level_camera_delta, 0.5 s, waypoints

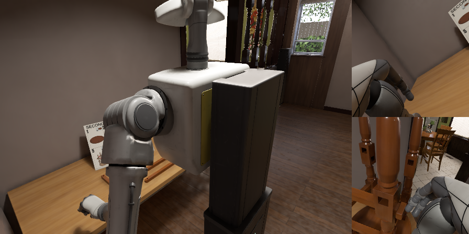R 243 435 1464, -43 90 -2, -5 0 100, 43, tips 14 21 134, 24 80 136, 6 80 136, -12 82 132. L -408 708 658, -51 82 28, 72 58 -39, 13, tips 15 -30 134, 17 -72 135, 7 -47 80, -11 -43 71. Base. Camera 1411, -2 39 92, 100 4 0

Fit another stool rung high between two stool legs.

R492501499500500500499t500500500i500500500m500500500 L500500500500500500500t500501500i500500500m500500500r500500499 B500500500
